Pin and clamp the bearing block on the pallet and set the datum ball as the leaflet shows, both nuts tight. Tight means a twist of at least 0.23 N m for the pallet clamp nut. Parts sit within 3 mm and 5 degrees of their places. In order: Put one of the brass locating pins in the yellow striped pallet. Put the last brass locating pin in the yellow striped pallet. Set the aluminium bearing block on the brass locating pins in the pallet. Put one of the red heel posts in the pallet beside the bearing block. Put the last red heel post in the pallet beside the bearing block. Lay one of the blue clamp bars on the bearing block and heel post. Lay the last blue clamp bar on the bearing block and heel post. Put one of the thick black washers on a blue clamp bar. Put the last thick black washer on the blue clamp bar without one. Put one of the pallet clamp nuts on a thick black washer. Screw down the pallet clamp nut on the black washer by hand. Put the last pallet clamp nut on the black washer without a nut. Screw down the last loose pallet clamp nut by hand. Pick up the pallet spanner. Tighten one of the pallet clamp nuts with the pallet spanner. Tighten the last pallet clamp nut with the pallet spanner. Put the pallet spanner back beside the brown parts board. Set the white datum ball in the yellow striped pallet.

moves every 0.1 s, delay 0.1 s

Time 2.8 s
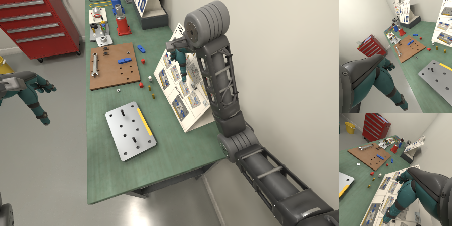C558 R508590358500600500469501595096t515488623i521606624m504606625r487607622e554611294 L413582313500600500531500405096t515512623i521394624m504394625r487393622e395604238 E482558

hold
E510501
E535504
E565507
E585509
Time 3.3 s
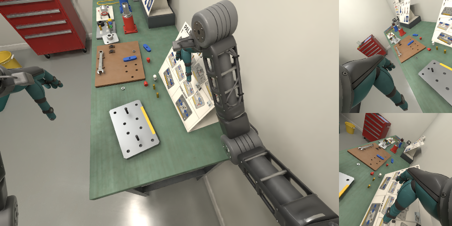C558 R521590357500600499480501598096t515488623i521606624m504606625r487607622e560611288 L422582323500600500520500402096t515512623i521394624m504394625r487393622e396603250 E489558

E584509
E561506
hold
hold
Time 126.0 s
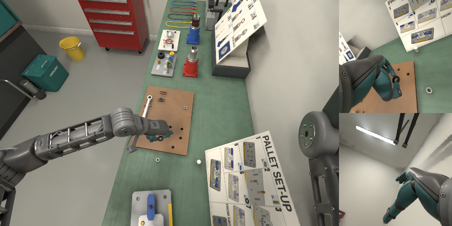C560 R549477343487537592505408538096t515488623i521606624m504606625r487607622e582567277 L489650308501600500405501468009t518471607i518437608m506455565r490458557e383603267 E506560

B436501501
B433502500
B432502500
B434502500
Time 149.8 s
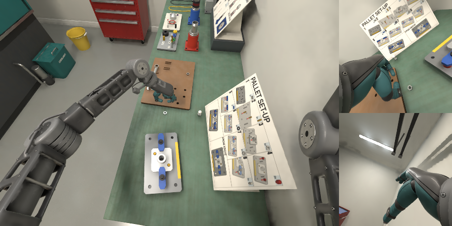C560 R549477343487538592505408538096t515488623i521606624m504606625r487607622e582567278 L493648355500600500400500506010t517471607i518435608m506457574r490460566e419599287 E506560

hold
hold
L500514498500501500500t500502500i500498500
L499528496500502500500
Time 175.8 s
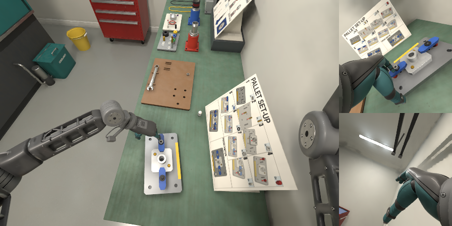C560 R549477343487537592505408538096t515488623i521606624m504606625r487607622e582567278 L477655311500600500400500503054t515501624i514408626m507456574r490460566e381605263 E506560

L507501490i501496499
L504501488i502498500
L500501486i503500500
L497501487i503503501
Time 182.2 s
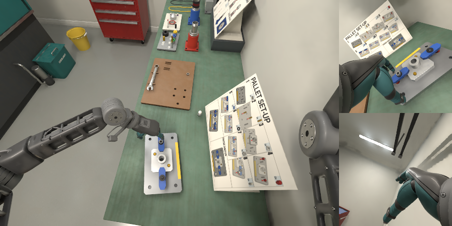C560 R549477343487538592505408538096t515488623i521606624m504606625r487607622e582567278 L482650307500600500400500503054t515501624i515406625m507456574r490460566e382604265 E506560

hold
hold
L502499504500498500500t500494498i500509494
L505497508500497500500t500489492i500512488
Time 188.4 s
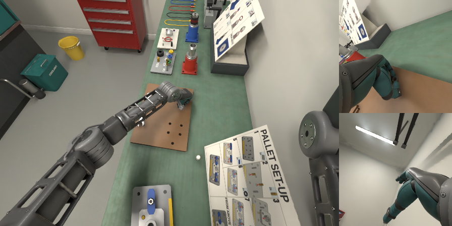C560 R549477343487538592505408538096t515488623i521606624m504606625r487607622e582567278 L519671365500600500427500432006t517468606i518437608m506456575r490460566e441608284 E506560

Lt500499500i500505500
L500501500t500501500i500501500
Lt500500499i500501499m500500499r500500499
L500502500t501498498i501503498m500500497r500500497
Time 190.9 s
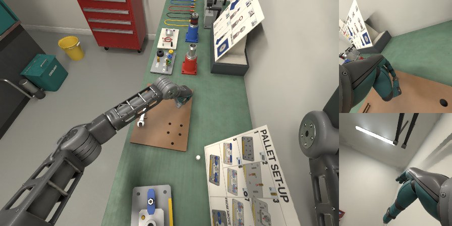C560 R549477343487538592505408538096t515488623i521606624m504606625r487607622e582567278 L516656356501600500423501437005t518468606i519440608m506455564r490458557e425608284 E506560

L480490454498510500500e458503489
L480496452498510500500e460502487
L479499452498511499500
L480500451498511499500
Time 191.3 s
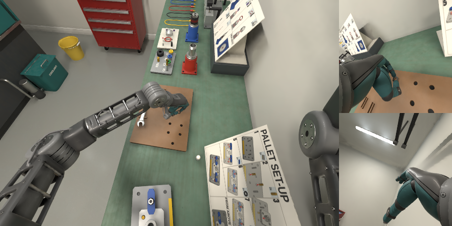C560 R549477343487538592505408538096t515488623i521606624m504606625r487607622e582567278 L508652337502600498415501448005t518468606i519440608m506455564r490458557e407610278 E506560

L480499452498511499500
L480498453497510499500
L481496457497510500500
L484496463498509500500
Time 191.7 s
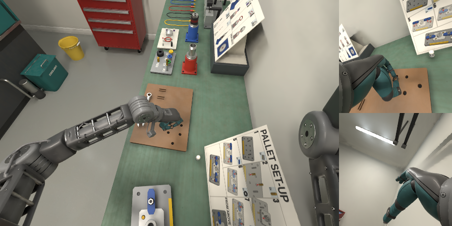C560 R549477343487538592505408538096t515488623i521606624m504606625r487607622e582567278 L499651317503600496408501461005t518468606i519440608m506455564r490458557e394610271 E506560

L491497477
Li500505497
hold
hold
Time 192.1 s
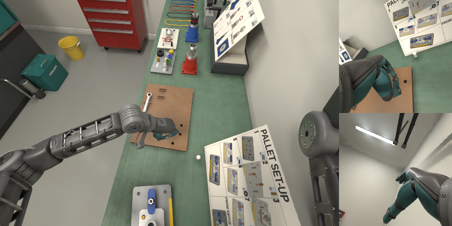C560 R549477343487538592505408538096t515488623i521606624m504606625r487607622e582567278 L496650309502600495406501467005t518468606i518440608m506455564r490458557e390609269 E506560

hold
hold
L500500500 B495500500
B486500500
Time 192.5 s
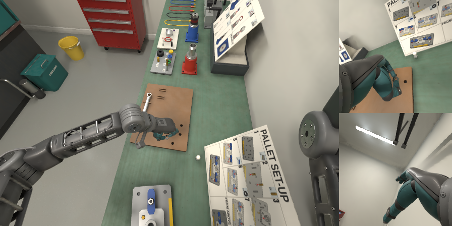C560 R549477343487537592505408538096t515488623i521606624m504606625r487607622e582567277 L496650310502600495406500467005t518468606i518440608m506455564r490458557e390610268 E506560

B475501500
B465501501
B456500501
B448501501
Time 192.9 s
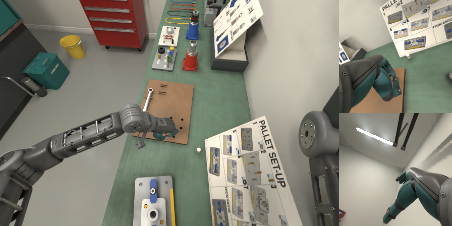C560 R549477343487537592505408538096t515488623i521606624m504606625r487607622e582567277 L496650310502600495406500467005t518468606i518440608m506455564r490458557e391610268 E506560

B441501501
B435501501
B432501501
B430502501
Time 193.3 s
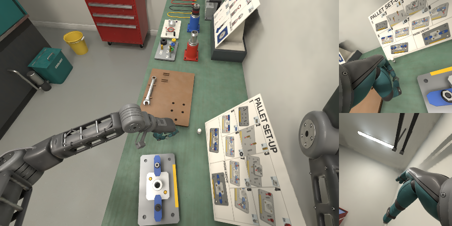C560 R549477343487538592505408538096t515488623i521606624m504606625r487607622e582567278 L496650310502600494406500467005t518468606i518440608m506455564r490458557e390609269 E506560

B429502501
B430501501
Lt498498499i501505497 B433501501
B437502501
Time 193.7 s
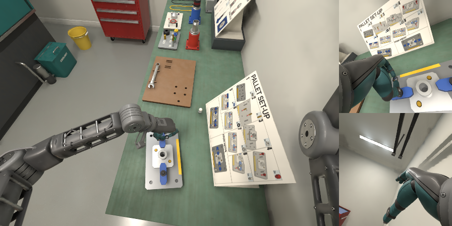C560 R549477343487538592505408539096t515488623i521606624m504606625r487607622e581567278 L496650309502600494406500467005t518468606i518440608m506455564r490458557e390609269 E506560

B443501501
B449501501
B457501501
B466501500
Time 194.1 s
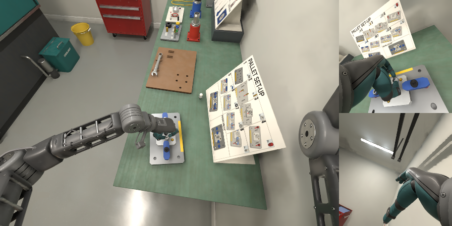C560 R549477343487538592505408539096t515488623i521606624m504606625r487607622e582567278 L496650309502600494406500467005t517468607i518440607m506455564r490458557e391609269 E506560

B477501500
B487500500
hold
hold
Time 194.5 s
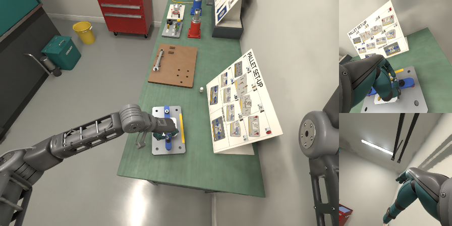C560 R549477343487538592505408538096t515488623i521606624m504606625r487607622e582567278 L496650309502600495406500467005t517468607i518440607m506455564r490458557e390609269 E506560

hold
hold
hold
hold
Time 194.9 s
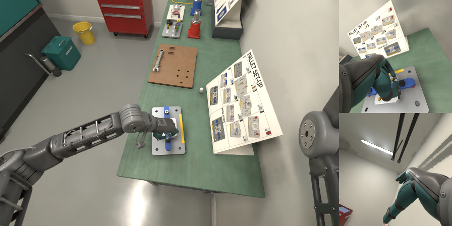C560 R549477343487538592505408538096t515488623i521606624m504606625r487607622e582567278 L496650309502600494406500467005t517468607i518440607m506455564r490458557e390609269 E506560

hold
L502505500500501500500
L504510500500502500500
L504514500
L502513500
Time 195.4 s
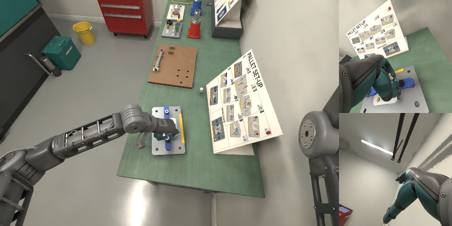C560 R549477343487538592505408538096t515488623i521606624m504606625r487607622e582567278 L497652310502600494405500469005t517468607i518440607m506455564r490458557e392611269 E506560

L500508500
Lt501497498i501504499
hold
L500500500
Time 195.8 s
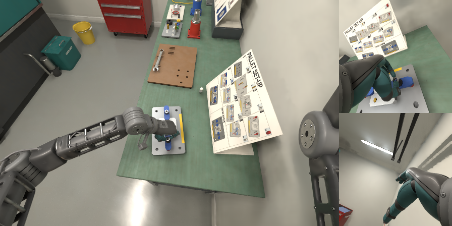C560 R549477343487538592505408538096t515488623i521606624m504606625r487607622e582567278 L497655310502600494405500468005t517468607i518440608m506455564r490458557e392612268 E506560

L500500500499500500500
L500500500496500501500
L501500501493500502500
L501500502491500503500
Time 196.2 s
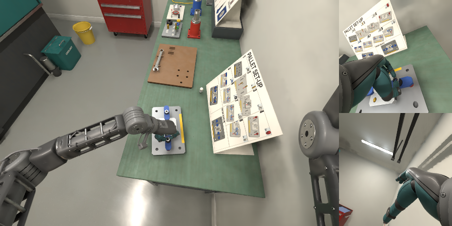C560 R549477343487538592505408538096t515488623i521606624m504606625r487607622e582567278 L497655309501600491405498468005t518468607i519440608m506455564r490458557e393611269 E506560

L501501501491500504500
L500501501491500504500
L500501501491500503500
L501500501491500503500
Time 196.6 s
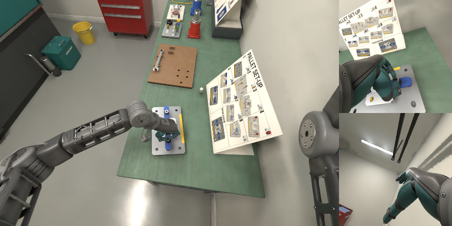C560 R549477343487538592505408538096t515488623i521606624m504606625r487607622e582567278 L497656310496597478405490469005t518468607i519440608m506455564r490458557e397611272 E506560

L501501501491500503500
hold
L500503500498500501500
L499503500
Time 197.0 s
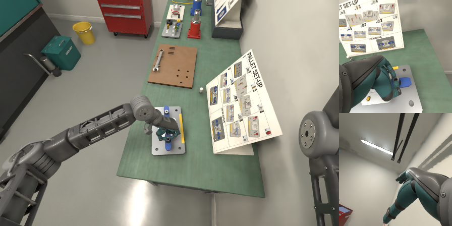C560 R549477343487538592505408538096t515488623i521606624m504606625r487607622e582567278 L497656309494595468406484471005t518468607i519440608m506455564r490458557e400611274 E506560

L500504500
L500503500
L500503499
hold
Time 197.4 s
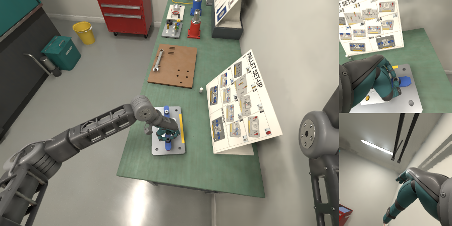C560 R549477343487538592505408538096t515488623i521606624m504606625r487607622e582567278 L497657309493595468406483471005t518468607i519440608m506455564r490458557e400611274 E506560

hold
L500501499500507500500t501494497i501506497m500500501
L501501499500515500500t501491495i501509495m500501500
L501501499500519500500m500500499r500499499
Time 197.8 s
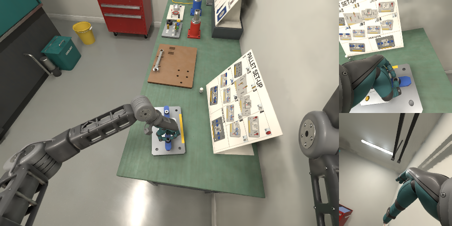C560 R549477343487538592505408538096t515488623i521606624m504606625r487607622e582567278 L497657309491595469404484477005t518468607i519440608m506455564r490458557e402611275 E506560

L501501499500519500500t500490495i502510495
L501501499500519500500
L501501499500517500500t500492496i502508497
L500500499500510500500t500497499i500503499
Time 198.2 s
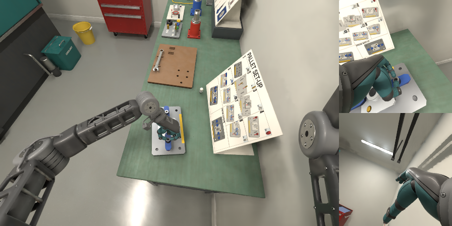C560 R549477343487537592505408538096t515488623i521606624m504606625r487607622e582567278 L497658309483595472401484504005t518468607i519440608m506455563r490457556e408610278 E506560

L500500499500504500500t500501500i499499500
L499499499t500504501i499496500
Lt501506501i499494500
L499498500501499499500t499514500i498484499m500501505r500502504
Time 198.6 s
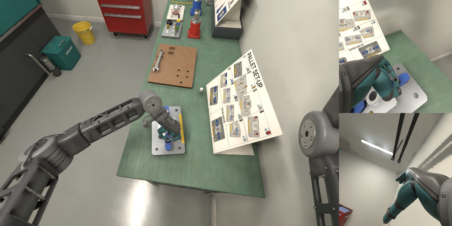C560 R549477343487538592505408538096t515488623i521606624m504606625r487607622e582567278 L497657309482595473402484510009t518470607i518438608m506455563r490457556e408610279 E506560

L498498500502498498500t497516508i497477512m500502507r500503506
L496498499503498498500t498520515i498477517m500501507r500503507
L495498499504498498500t500518514m500500506r500501505
L496498500504498498500t499512508r500500504
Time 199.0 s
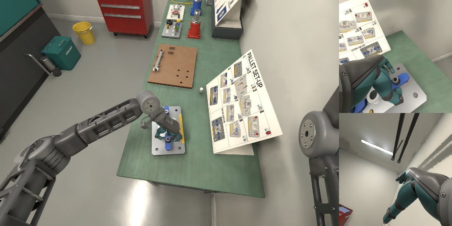C560 R549477343487538592505408538096t515488623i521606624m504606625r487607622e582567278 L496657309484596476401486507042t516491620i515411623m506457571r490460563e405610277 E506560

L496499499504498497500t500505502i500496501
L496499499504498497500t500502501m500500501
L496499499504499498500t500501500
L496498499504498498500t499501500
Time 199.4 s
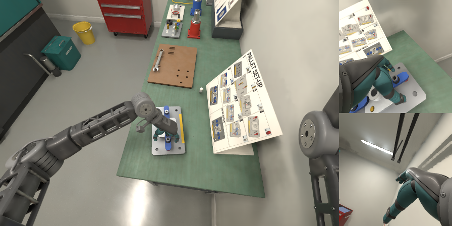C560 R549477343487538592505408538096t515488623i521606624m504606625r487607622e582567278 L495656309488598482401489504054t517500624i515406625m506457574r490460566e401611275 E506560

L496498499504498497500
L495499499504498497500
L496499499504498497500
L496499500504498498500
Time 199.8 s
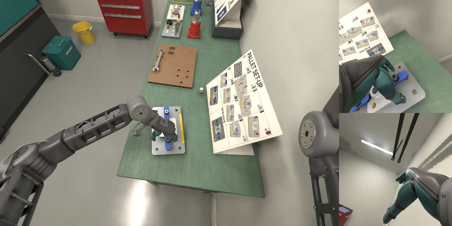C560 R549477343487538592505408538096t515488623i521606624m504606625r487607622e582567278 L493655309492599487400492501054t515500624i515405625m506457574r490460566e396611272 E506560

L496499499504499498500
L496499499504498498500
L496499499503498497500
L496500499504498497500
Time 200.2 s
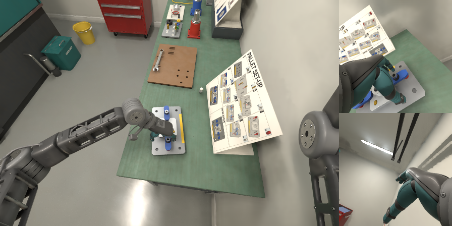C560 R549477343487538592505408538096t515488623i521606624m504606625r487607622e582567278 L492655309496600493400496497054t515500624i515405625m506457574r490460566e392611269 E506560

L496500499504498497500e490497494
L496500499504498498500
L495500499504498498500
L493501493
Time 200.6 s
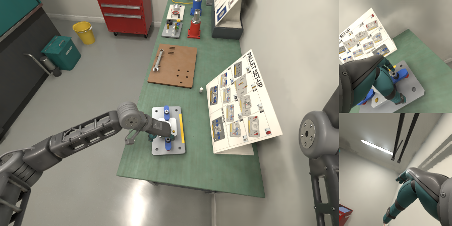C560 R549477343487538592505408538096t515488623i521606624m504606625r487607622e582567278 L490655309499600499400499495054t515500624i515405625m506457574r490460566e388610266 E506560

L490500489
L489500491
L489500496i500503501
L490500500
